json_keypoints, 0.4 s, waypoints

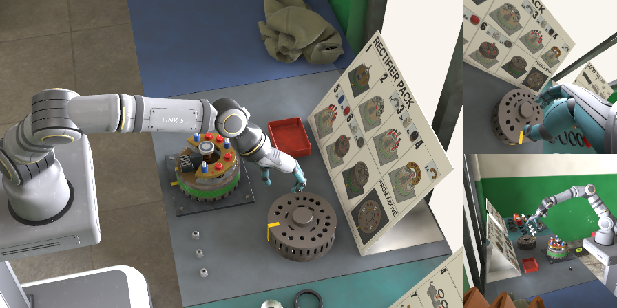R 576 -166 153, 0 0 -100, 90 -45 0, 45, tips 13 12 104, 20 71 105, 5 68 105. Base. Camera 315 -1001 1279, 12 64 -76, 98 -21 -2
{"arm": {"points": [575.5, -165.6, 273.5, 546.6, -151.5, 153.4, 605.0, -180.6, 153.6], "thumb": [13.0, 12.0, 104.3], "index": [19.8, 71.3, 105.3], "middle": [5.3, 68.3, 104.6]}, "base": [0.0, 0.0, 0.000]}

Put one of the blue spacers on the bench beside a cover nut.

{"arm": {"points": [538.3, -135.2, 282.3, 508.6, -130.7, 162.3, 568.1, -138.3, 162.3], "thumb": [13.0, 13.6, 104.0], "index": [19.8, 65.6, 105.3], "middle": [5.3, 66.0, 104.9]}, "base": [0.0, -0.2, 0.000]}
